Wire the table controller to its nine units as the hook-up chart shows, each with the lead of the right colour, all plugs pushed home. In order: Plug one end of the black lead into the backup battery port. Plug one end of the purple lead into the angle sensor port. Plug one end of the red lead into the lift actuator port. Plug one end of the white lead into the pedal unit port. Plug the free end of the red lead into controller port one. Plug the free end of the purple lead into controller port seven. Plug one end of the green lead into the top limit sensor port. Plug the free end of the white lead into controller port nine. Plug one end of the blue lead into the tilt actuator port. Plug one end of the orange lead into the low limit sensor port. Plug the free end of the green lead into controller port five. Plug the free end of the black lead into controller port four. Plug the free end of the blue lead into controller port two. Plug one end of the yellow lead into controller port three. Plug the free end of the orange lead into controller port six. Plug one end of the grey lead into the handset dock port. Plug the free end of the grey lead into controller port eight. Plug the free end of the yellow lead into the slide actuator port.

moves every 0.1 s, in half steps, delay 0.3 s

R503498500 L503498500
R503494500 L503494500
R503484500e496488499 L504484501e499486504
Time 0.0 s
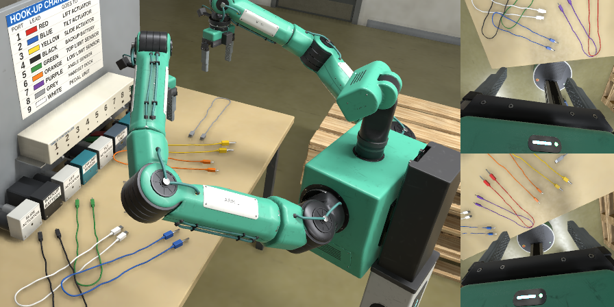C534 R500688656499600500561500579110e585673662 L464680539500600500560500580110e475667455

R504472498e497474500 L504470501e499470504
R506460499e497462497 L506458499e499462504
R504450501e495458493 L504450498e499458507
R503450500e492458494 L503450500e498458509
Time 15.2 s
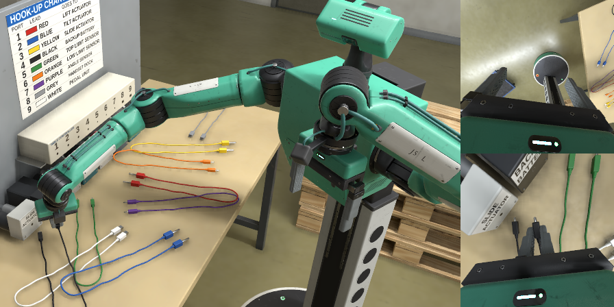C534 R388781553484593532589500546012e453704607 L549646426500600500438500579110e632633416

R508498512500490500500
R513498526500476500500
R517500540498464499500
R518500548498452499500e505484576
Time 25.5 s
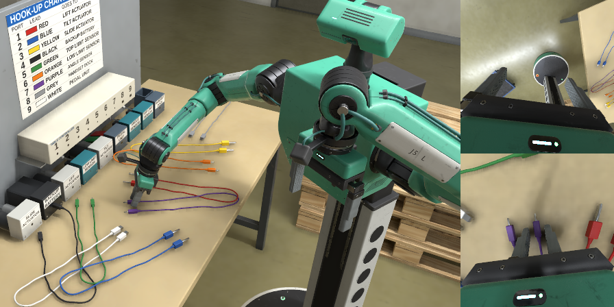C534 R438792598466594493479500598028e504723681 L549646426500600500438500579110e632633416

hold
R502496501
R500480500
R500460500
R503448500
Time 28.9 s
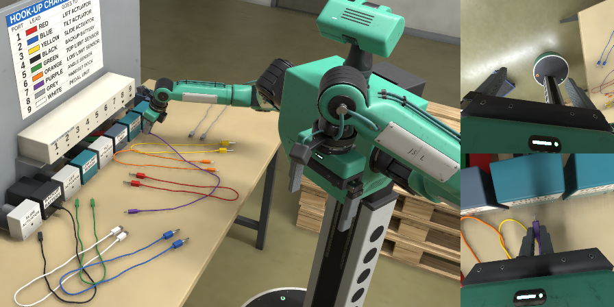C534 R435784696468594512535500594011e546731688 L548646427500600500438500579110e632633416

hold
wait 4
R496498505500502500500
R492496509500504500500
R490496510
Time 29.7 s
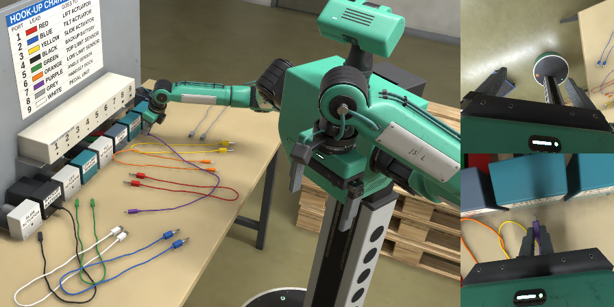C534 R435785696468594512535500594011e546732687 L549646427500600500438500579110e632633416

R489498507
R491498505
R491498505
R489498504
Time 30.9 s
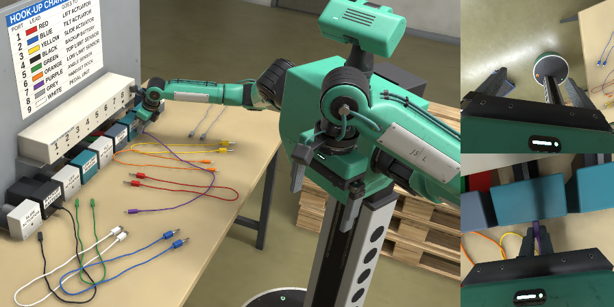C534 R429785699469594512536500593011e538731688 L549646426500600500438500579110e632633416

R504496501
R506496499
hold
hold
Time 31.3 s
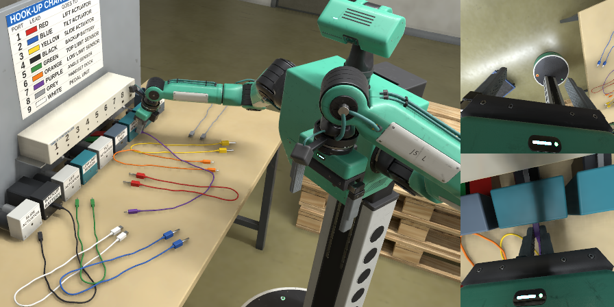C534 R428785700469594512536500593011e538731688 L549646426500600500438500579110e632633416

hold
R506496499500500500514
R506496499500500500513
hold
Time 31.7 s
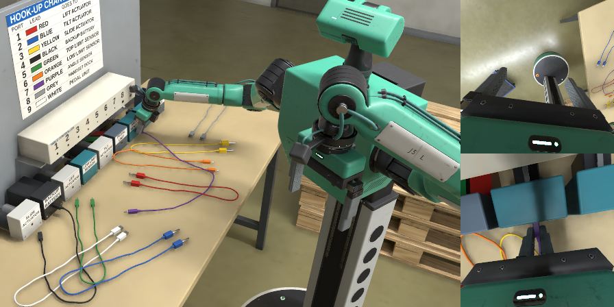C534 R428785700468594513536500593011e539731687 L549646427500600500438500579110e632633416

hold
R504488498
R512468495
R522450482500498500500
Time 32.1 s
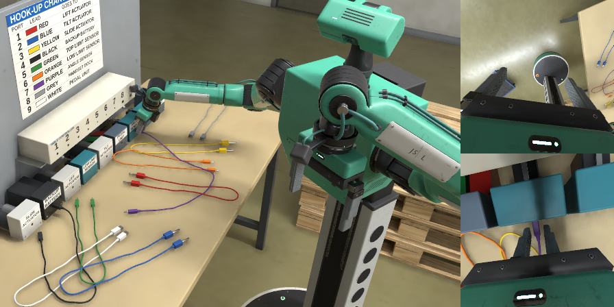C534 R429785699468594513536500593024e539731688 L549646427500600500438500579110e632633416

R529438462500496500500
R523448437500494500500
R516474415500492500500e506498502
R510492400498492499508
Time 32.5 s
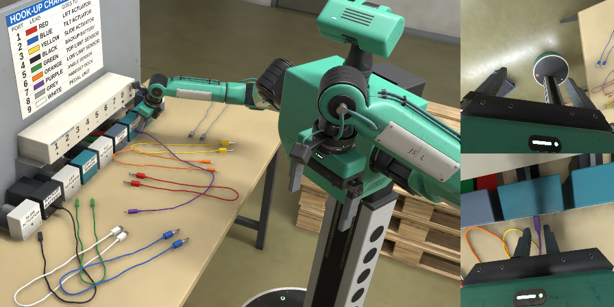C534 R432777696468594512535500594024e544729689 L549646427500600500438500579110e632633416

R507498397498490499500
R504498397499490502500
R507498397499492502500
R507498397498492499500
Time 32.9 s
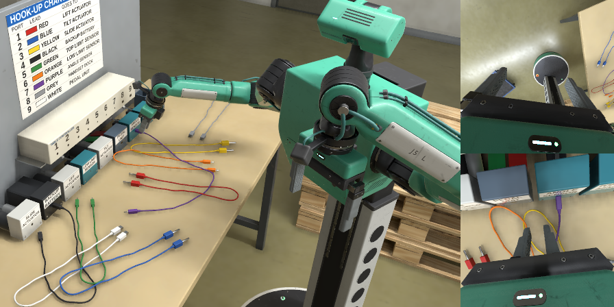C534 R435772680468594511531500595025e544729689 L549646426500600500438500579110e632633416

R507500400498490499500e465506492
R505506399499490502500e464506491
R505512399499492502500
R506522404498492499500
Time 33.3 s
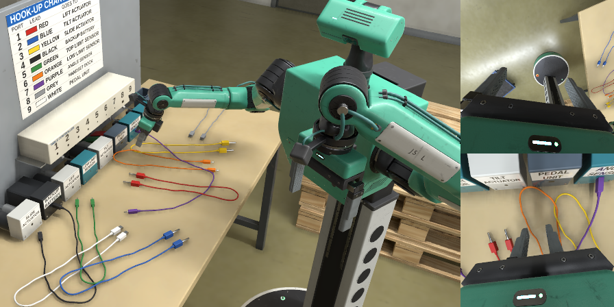C534 R436772654467594508524500597032e538733686 L549646426500600500438500579110e632633416

R507530413498492499500
R506532430499494502500
R505526453499496502500
R503516474
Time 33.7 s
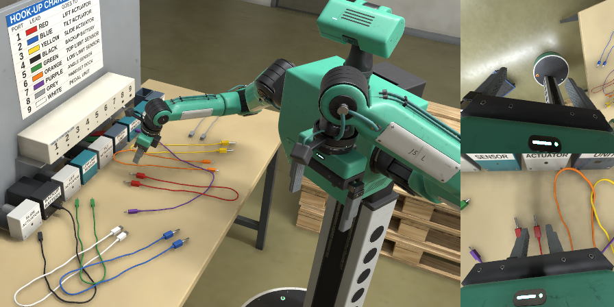C534 R436775634466594506518500598032e531735683 L549646426500600500438500579110e632633416

R502506491
hold
hold
hold
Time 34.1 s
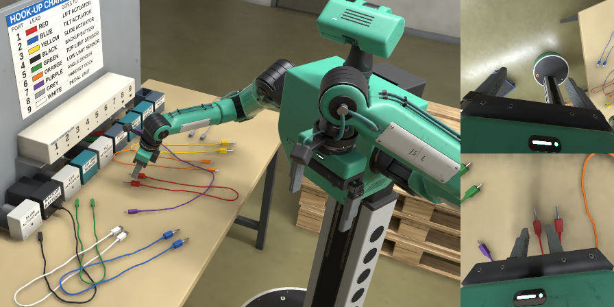C534 R437782623466594505515500599032e527739679 L549646426500600500438500579110e632633416

R503514500
R504528501500498500500
R504536501
R502538501
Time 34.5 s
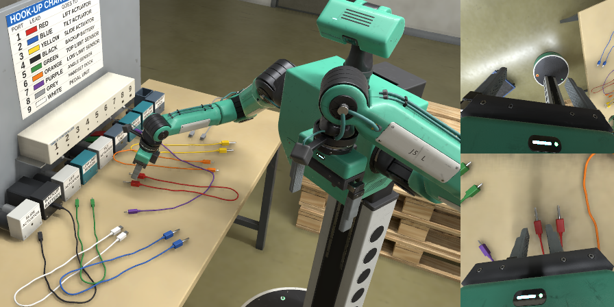C534 R436782623466594505515500599032e527739679 L549646426500600500438500579110e632633416

R502530501
R502518501
R503508500
hold
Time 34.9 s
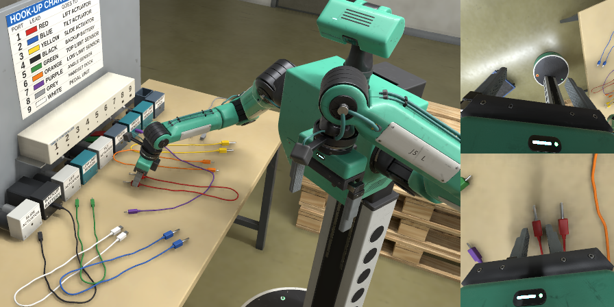C534 R437791623466594505514500599032e529741678 L549646426500600500438500579110e632633416

R502498501
R502498501500500500468
hold
hold
hold
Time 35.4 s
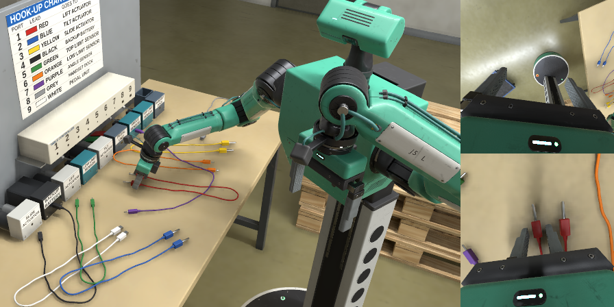C534 R437792623466594505514500599032e530741678 L549646426500600500438500579110e632633416

R500494500
R500478500
R502460501
R503450503e486482511
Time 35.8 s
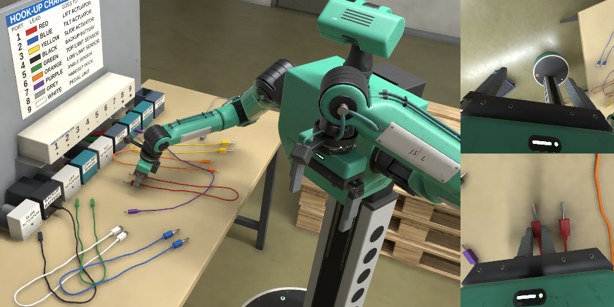C534 R437792623466594505514500599015e529741678 L549646426500600500438500579110e632633416

R503450500
R502468501
R502488501
hold
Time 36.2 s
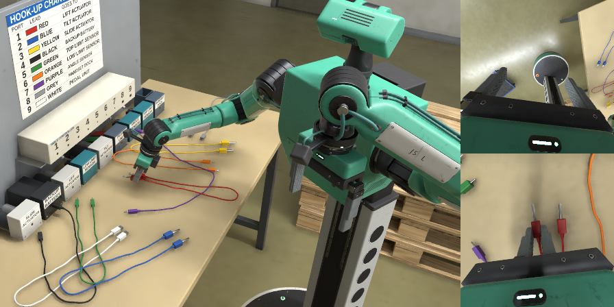C534 R437784623466594505514500599015e527738680 L549646426500600500438500579110e632633416

hold
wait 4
R489484491500502500500
R476470478500504500500
R460460460500508500500
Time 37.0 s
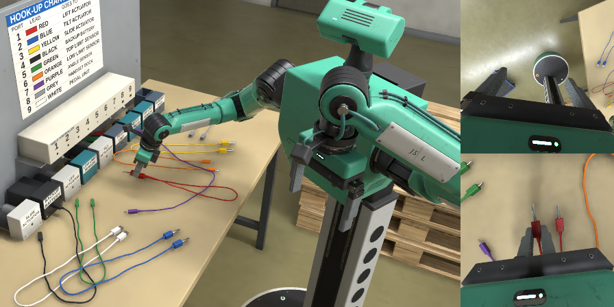C534 R437781623466594505514500599015e527738680 L549646426500600500438500579110e632633416

R446460443500512500500
R438472434499512502500
R434490433499512502500
R434504433499514502500
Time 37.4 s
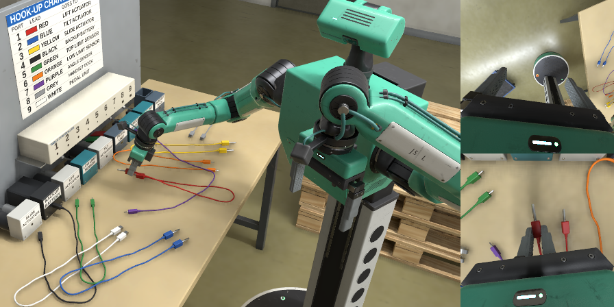C534 R430775616466594506519500598015e513739674 L549646427500600500438500579110e632633416

R434514436499514502500
R437532457500512503500
R441548480500510503500
R456546497499506502500
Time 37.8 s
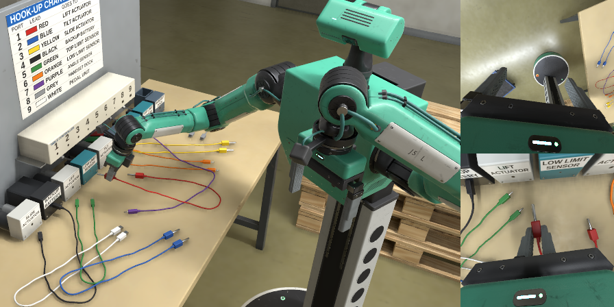C534 R417773603467594509528500596015e500742662 L549646426500600500438500579110e632633416

R474534507
R487522510
R492514506
hold
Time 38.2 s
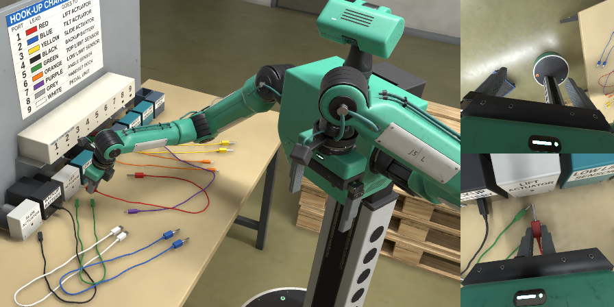C534 R403783597467594512535500594015e492745649 L549646426500600500438500579110e632633416

hold
hold
hold
R497498503500502500500
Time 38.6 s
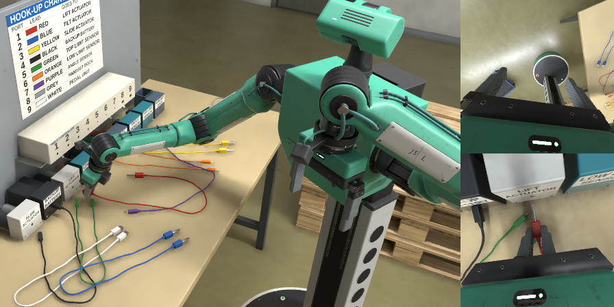C534 R401786598467594512535501594015e492746649 L549646426500600500438500579110e632633416

R494496508500504500500
R491496508
R491498505
R491498505
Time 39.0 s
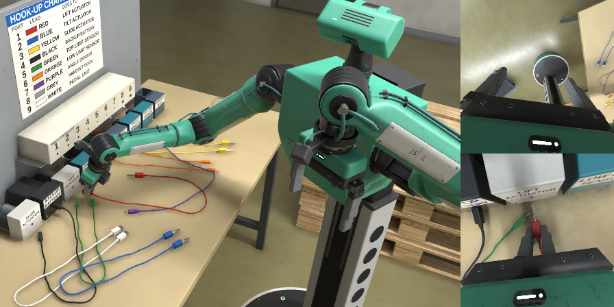C534 R400786598467594512536501593015e492746649 L549646426500600500438500579110e632633416

R489498507
R486498507
R482496509
R481496510
